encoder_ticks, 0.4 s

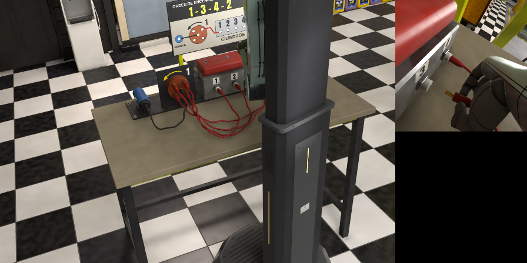R joints 33 -6 105 -25 -82 75, 391 -285 65, 18 9 -98, -25 -96 -14, 3, tips 22 40 129, 25 71 131, 8 54 76, -14 51 68. Torso joints 845. Base. Camera -1036 964 1074, 71 -43 -55, -57 -82 -9
2425,1974,3242,1760,1118,2899,3,22,40,129,25,71,131,8,54,76,-14,51,68,845,0,0,2048

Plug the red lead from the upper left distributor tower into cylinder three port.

2416,1999,3193,1759,1141,2917,0,23,49,125,26,62,126,8,54,76,-14,50,68,845,0,0,2048
